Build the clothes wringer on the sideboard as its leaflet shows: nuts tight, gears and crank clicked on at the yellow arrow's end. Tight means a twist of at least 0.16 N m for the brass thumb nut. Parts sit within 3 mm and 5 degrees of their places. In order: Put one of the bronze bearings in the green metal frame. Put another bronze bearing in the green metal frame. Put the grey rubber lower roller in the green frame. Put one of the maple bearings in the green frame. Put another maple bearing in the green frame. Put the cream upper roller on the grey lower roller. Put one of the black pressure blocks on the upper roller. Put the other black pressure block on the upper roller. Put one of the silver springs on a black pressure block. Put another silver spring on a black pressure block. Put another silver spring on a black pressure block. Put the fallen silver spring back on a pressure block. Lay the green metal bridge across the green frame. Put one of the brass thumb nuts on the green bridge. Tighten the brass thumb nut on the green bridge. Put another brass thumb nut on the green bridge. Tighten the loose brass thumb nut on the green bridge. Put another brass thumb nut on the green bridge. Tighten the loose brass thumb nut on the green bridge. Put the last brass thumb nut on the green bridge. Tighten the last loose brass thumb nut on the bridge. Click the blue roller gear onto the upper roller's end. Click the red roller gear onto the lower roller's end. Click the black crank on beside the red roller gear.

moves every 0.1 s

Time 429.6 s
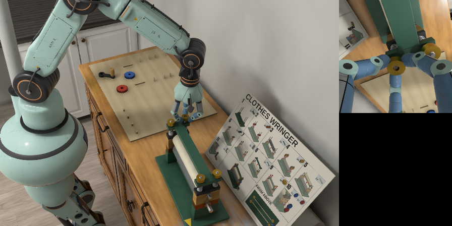C542 R515712479496600501414496550019t500483645i516508646m486508645e443606491

R500503500499546499500
R500502499500556499500
R500502499500558500500
R500502500500558500500
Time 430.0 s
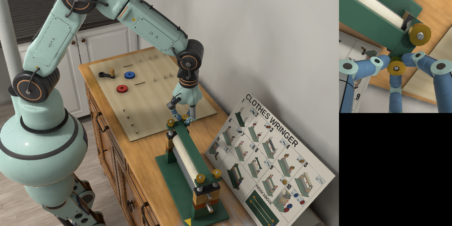C542 R515712479498600502472497596018t500483645i516508645m486508645e442606491

R500502500500558500500
R500502500500559500500
R500502500500558500500
R500503500499558500500
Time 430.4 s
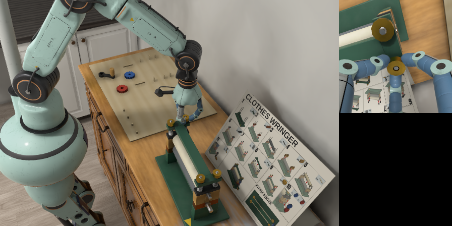C542 R515712479501600503555498583018t500483645i516508645m486508645e441605491

R500503500499558500500
R500502501500559500500
R500502501500559500500
R500503501500558500500
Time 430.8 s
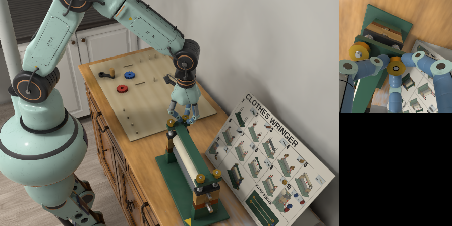C542 R515712479502600501599498511018t500483645i516508645m486508645e440605491

R500503501500558500500
R501502501500558500500
R501502501500557501500
R501502501501558500500
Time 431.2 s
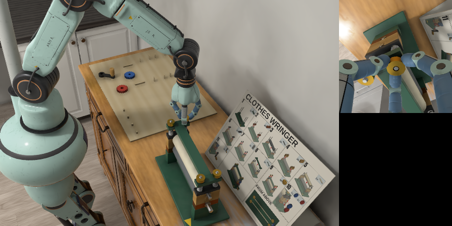C542 R514712479501600499573498432018t500483645i516508645m486508645e440605491

R501502501501558500500
R502502500500559500500
R502503500500559500500t501518490i476486484m520491488
R502502500500558500500
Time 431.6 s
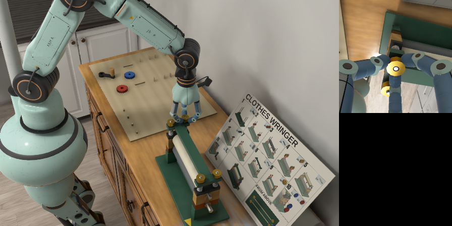C542 R514712479501600499494499400018t500483645i516508645m486508645e441605492

R502502500501558500500
R502503500501558500500
R502502499500558500500
R502502499500558500500
